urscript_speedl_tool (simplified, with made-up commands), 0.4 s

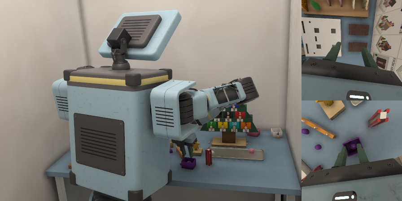R 119 698 1415, 17 96 22, 81 0 -59, 30. L -141 573 1633, -28 95 14, 45 0 89, 62. Base. Camera 765, -2 28 96, 100 8 0

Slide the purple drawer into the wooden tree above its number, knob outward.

right: speedl(in_tool([-0.003, -0.016, -0.001, -0.20, 0.07, 0.63]), a=5)
right: rq_move(111)
left: speedl(in_tool([0.000, 0.000, 0.000, 0.00, 0.00, 0.00]), a=5)
left: rq_move(111)
set_base([0.000, 0.000, 0.000])
